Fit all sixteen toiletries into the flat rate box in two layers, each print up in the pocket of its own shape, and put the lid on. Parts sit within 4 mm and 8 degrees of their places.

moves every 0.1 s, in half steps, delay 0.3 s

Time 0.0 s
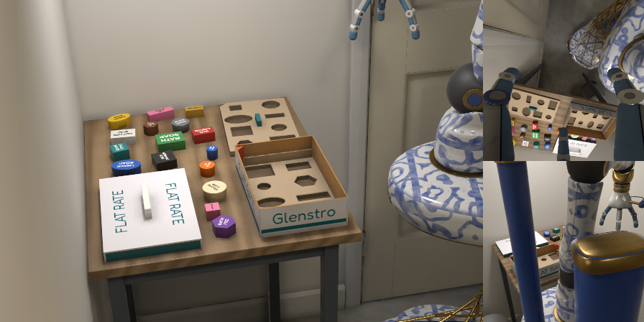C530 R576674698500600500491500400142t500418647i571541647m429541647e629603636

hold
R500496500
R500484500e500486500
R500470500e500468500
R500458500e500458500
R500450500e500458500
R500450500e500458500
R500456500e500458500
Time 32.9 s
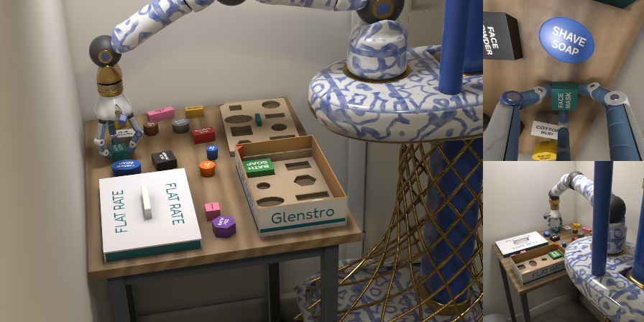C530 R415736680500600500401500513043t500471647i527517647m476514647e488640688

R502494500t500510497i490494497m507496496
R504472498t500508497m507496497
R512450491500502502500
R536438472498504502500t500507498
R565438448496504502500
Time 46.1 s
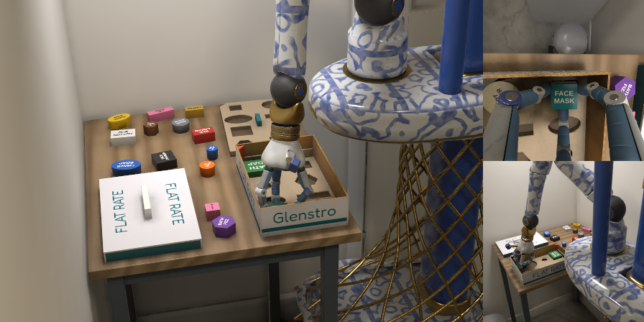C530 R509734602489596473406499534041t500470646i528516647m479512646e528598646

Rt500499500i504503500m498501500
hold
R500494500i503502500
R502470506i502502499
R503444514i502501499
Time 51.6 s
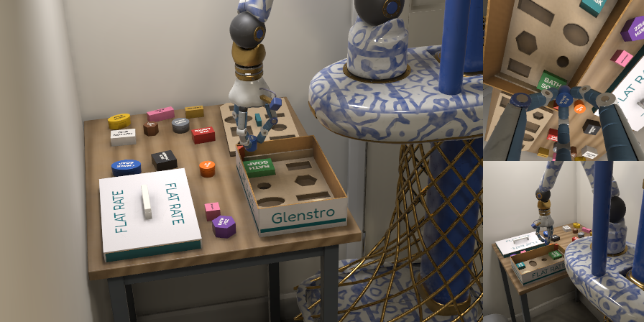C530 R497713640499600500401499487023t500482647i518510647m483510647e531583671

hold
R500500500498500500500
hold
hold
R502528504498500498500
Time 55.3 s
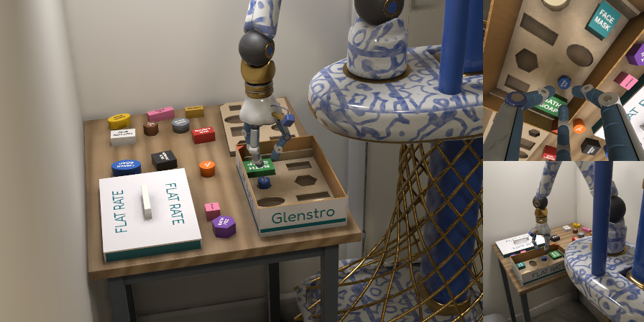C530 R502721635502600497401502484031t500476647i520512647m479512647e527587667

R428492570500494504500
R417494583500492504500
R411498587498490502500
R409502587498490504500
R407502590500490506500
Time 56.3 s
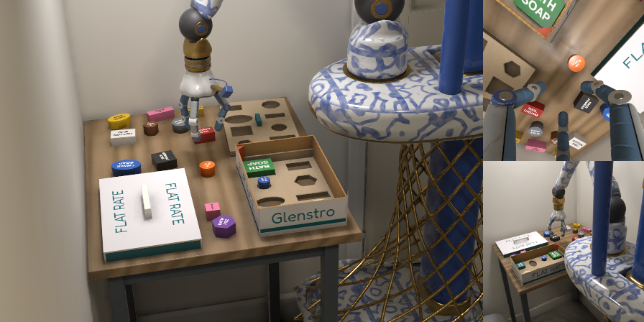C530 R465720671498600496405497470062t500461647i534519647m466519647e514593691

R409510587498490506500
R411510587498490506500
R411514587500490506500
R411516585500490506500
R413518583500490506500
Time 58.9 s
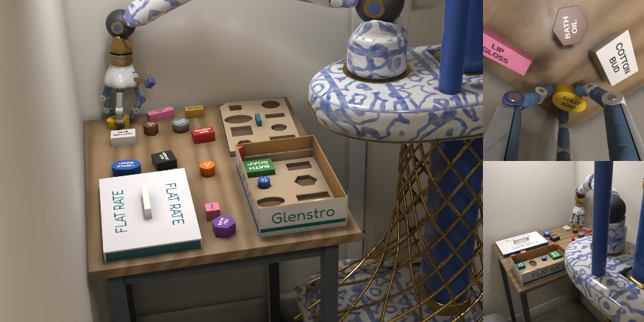C530 R411737724490599494415489449039t500474647i525514647m475514647e492644717

R511450487t500509496i488493495m512493495
R534440462500502500500e522410505
R560442434500506500500t500505498i488496495m512496495e534384496
R579452413500508498500t500502500i487498496m512498496e541382480
R589462405500508498500t500501500i490498497m510497497
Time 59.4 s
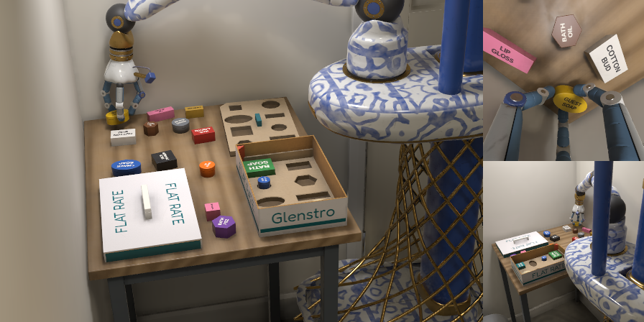C530 R412732722490599494415489449034t500478646i523512646m476512646e493638718

R590472401500508498500
R594478400498510498500
R594482398498512496500
R594486398500512496500m510498496
R592488398500512498500
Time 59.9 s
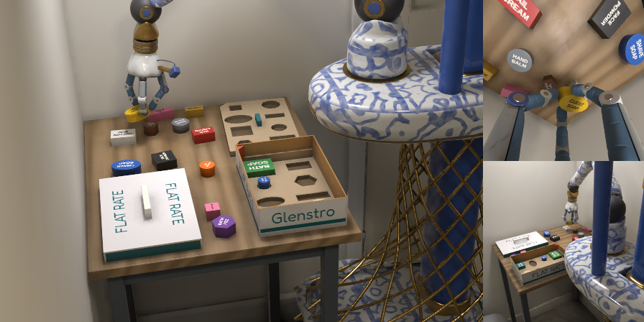C530 R433720700489599496411488455028t500482644i522509646m477509646e504609711

R592490398500512498500
R594492398498512498500m510499497
R594494398498512498500
R592496400500512498500
R592496400500510498500
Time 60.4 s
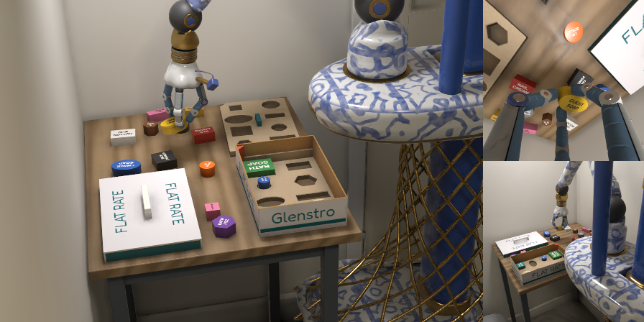C530 R458716673489599497407488465028t500482644i522509646m478509645e515592693

R594498400500510498500
R594500400500510498500
R592500400500510498500
R589502405500508498500
R577504417500506498500
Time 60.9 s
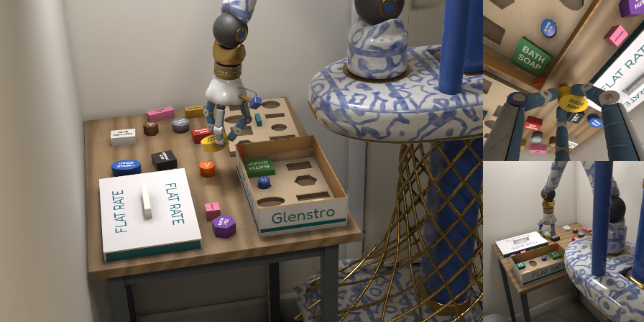C530 R483715646489599498404488476028t500482644i522509646m478509645e527585673

R564504432498504500500
R545504451498504500500i490497496
R530504468
R515502483
Ri490498497
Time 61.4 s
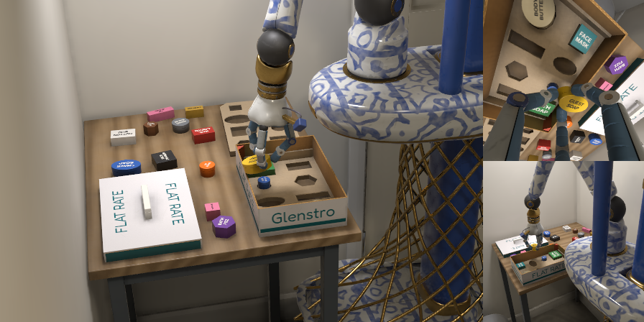C530 R506716621489599498402488483028t500482644i522509646m478509645e540585655

hold
hold
R512502505495498510500
R525504511489496521500
R531504512487496523500
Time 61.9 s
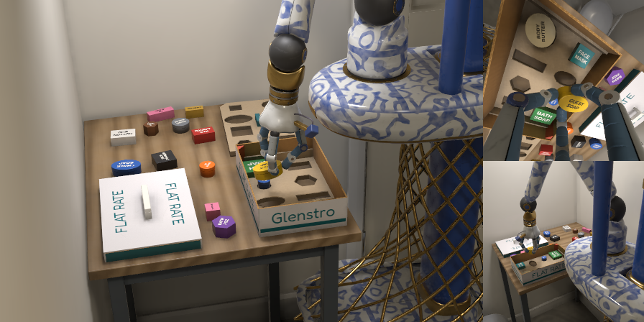C530 R509717618489599498402489484028t500482644i522509646m478509645e540585654

R529504512489496521500i489499496
R516502507493498514500
hold
hold
hold
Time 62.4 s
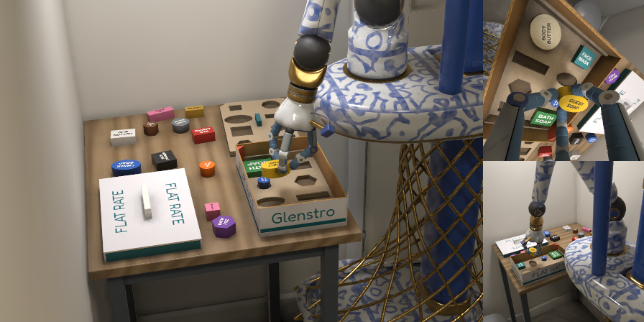C530 R514718620473596489406472482028t500482644i522509646m478509645e558584647

R496524498500498502500
R490548497
R484558493500498502500
R482558493
R486546495e495548450
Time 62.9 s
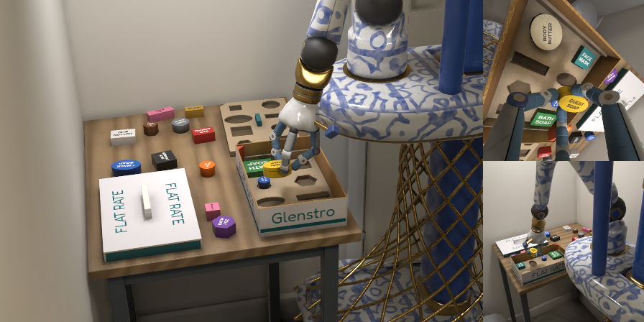C530 R514721620471595488406470482028t500482644i522509645m478509646e558588640

R490532497e500534466
R494516498e499518484
R498504500e500506496
Re502500500
hold
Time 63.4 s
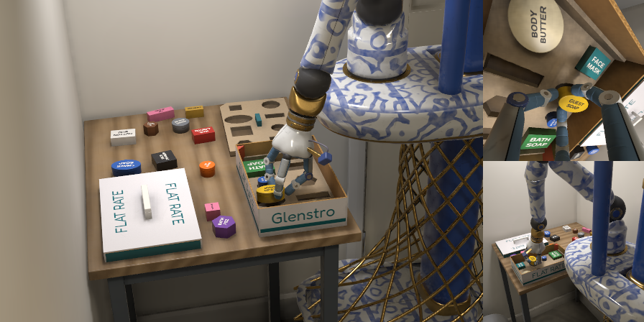C530 R510733618471595488407469482028t500482644i522509645m478509646e557597630

Ri492499498m508499498
Ri497500499m503500499
Rt500499500i501500500m499500500
Rt500498500i501501500m499501500
Rt500497500i501501500m499501500
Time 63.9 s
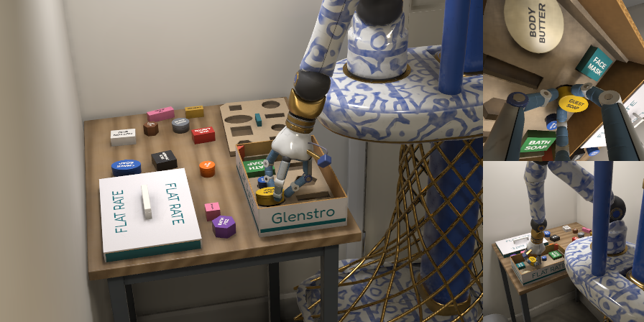C530 R510734618471595488407469482028t500482644i522509646m477509646e557598629

Rt500497500i502502500m498502500
Rt500492501i503504500m497504500
Rt500491502
Ri502503501m499503501
Rt500496502i501502501m499502501
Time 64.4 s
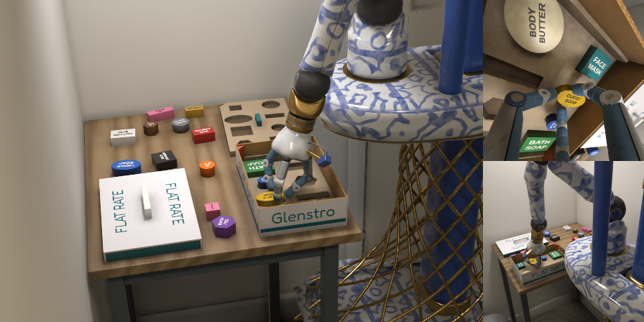C530 R510734618471595488407469482034t500479644i525511646m475511646e557598629

R502496502t500498501
R508472504t500498501i500501500
R516444507
R521430511
R521434511500500500500
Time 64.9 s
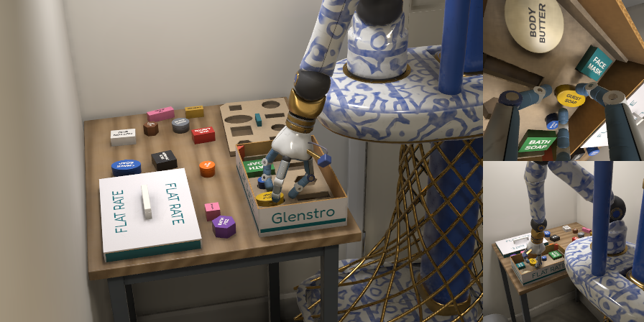C530 R510733618471595488407469482045t500470647i527515647m473515647e557596632

R512460505
R504486502
hold
hold
B499500500
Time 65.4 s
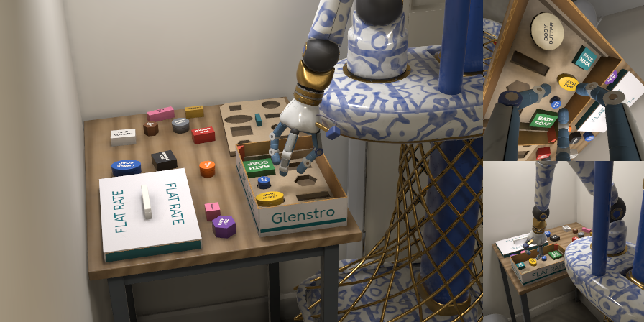C530 R515719620471595487407469482045t500469647i527515647m473515647e561585644

B490500500
B476499500
B466499500
B466499500
B476499500
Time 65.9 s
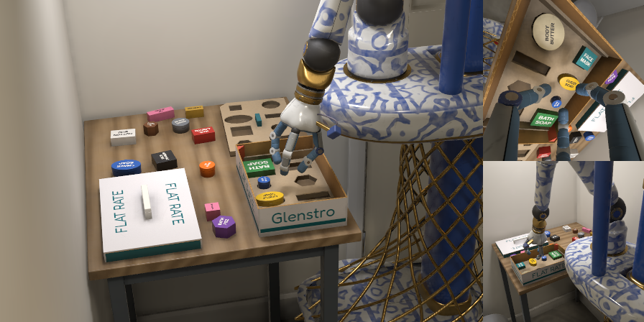C530 R517719621471595488407469482045t500469647i527515647m473515647e565585646

hold
hold
hold
hold
hold
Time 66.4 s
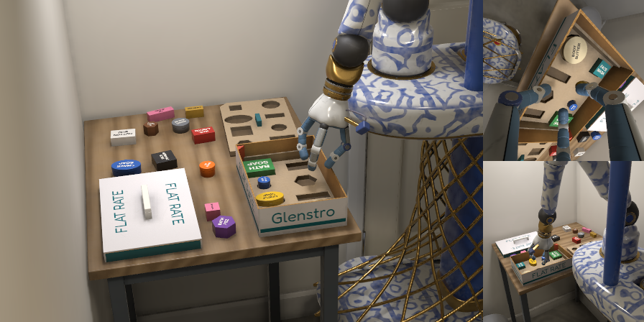C530 R530719624471595487407469482045t500469647i527515647m473515647e576585648

hold
R483488519500504498500t500499500i501501500m499501500
R464476540498510496500t500494500i505503500m495504500
R442478564498518492500t500494500
R427488580497524488500
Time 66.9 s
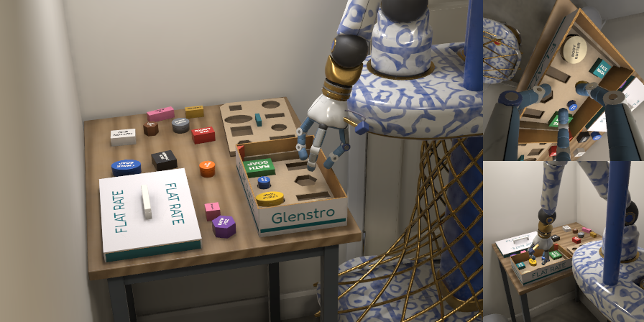C530 R529719623471595488407469482045t500469647i527515647m473515647e575585648

R417496591497530486500m498501500
R413502595495536486500i501501500e413504589
R411506595495540484500
R412512597497542484500
R412516599499544484500
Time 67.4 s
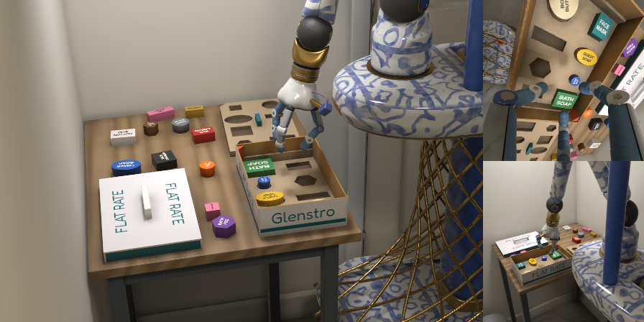C530 R514715641477597490403476499057t500463647i532518647m468519647e556580667

R414518597501544484500
R413520595501544486500
R415524595501542488500
R417528593503538488500
R421530589503532490500
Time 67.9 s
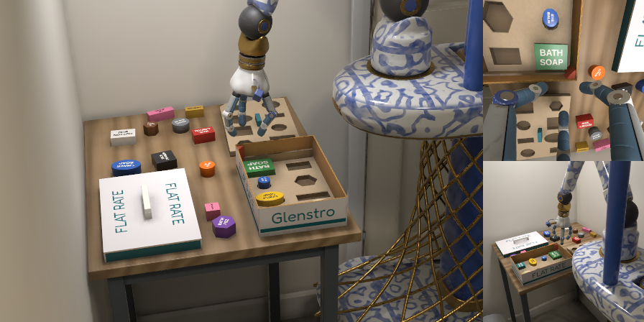C530 R488719669490599495409493541058t500463647i532518647m468519647e533589690

R432528576504526494500
R445526561504520496500
R460522542502512498500
R476518527502506500500
R489510515
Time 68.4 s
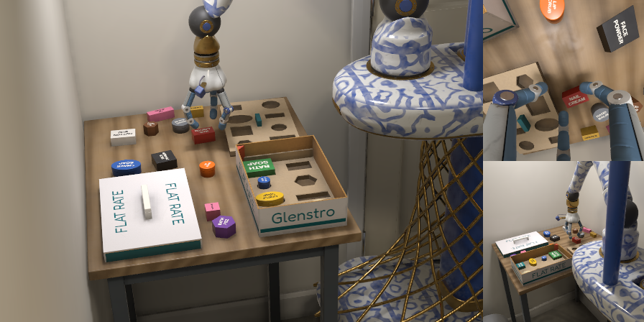C530 R470726691499600499424500565058t500463647i532519647m468519647e522601698

hold
hold
hold
R500520500t500506500i496497500m505497500
R500540500
